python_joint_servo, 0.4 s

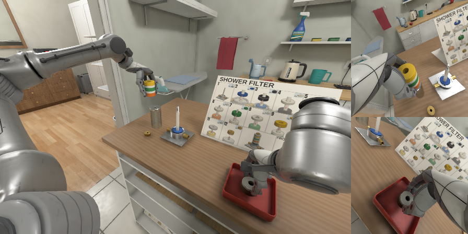R joints 90 41 -62 122 -115 89 -102, 475 25 919, 2 1 -100, 94 35 2, 41, tips 14 21 134, 26 78 136, 7 78 135, -11 45 61. L joints 121 108 -103 104 112 -62 24, 562 511 1081, 0 -28 -96, -100 0 0, 40, tips 14 -21 134, 25 -77 136, 7 -77 135, -11 -47 60. Torso joints 553. Head 35 28. Camera 129 55 1280, 72 51 -47, 58 -81 0
right.servo_j([1.579, 0.724, -1.082, 2.134, -2.007, 1.553, -1.773])
right.gripper.move(0.041)
right.move_thumb(0.014, 0.021, 0.134)
right.move_index(0.026, 0.078, 0.136)
right.move_middle(0.007, 0.078, 0.135)
right.move_ring(-0.011, 0.045, 0.061)
left.servo_j([2.109, 1.880, -1.797, 1.815, 1.958, -1.089, 0.416])
left.gripper.move(0.040)
left.move_thumb(0.014, -0.021, 0.134)
left.move_index(0.025, -0.077, 0.136)
left.move_middle(0.007, -0.077, 0.135)
left.move_ring(-0.011, -0.047, 0.060)
torso.move(0.553)
head.move(0.619, 0.489)

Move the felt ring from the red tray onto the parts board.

right.servo_j([1.609, 0.737, -1.057, 2.121, -1.961, 1.563, -1.790])
right.gripper.move(0.026)
right.move_thumb(0.014, 0.032, 0.132)
right.move_index(0.025, 0.072, 0.134)
right.move_middle(0.007, 0.072, 0.134)
right.move_ring(-0.012, 0.047, 0.060)
left.gripper.move(0.025)
left.move_thumb(0.016, -0.043, 0.129)
left.move_index(0.025, -0.067, 0.133)
left.move_middle(0.007, -0.067, 0.131)
left.move_ring(-0.011, -0.046, 0.060)
